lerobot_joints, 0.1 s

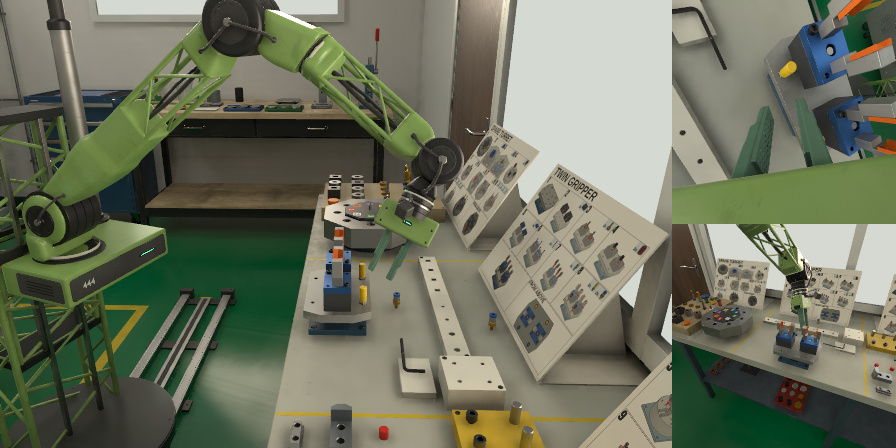R joints -5 46 82 -26 76 92, 901 -25 99, -31 -46 -83, -89 -16 42, 28. Torso joints 580. Camera 1154 -875 535, -35 87 -35, 93 37 0
{"j1.pos": -5.4, "j2.pos": 46.4, "j3.pos": 82.3, "j4.pos": -26.3, "j5.pos": 75.5, "j6.pos": 92.3, "grip.pos": 27, "t1.pos": 579.9}

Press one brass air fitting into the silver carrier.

{"j1.pos": -5.0, "j2.pos": 44.1, "j3.pos": 85.8, "j4.pos": -21.5, "j5.pos": 64.7, "j6.pos": 77.1, "grip.pos": 27, "t1.pos": 579.9}
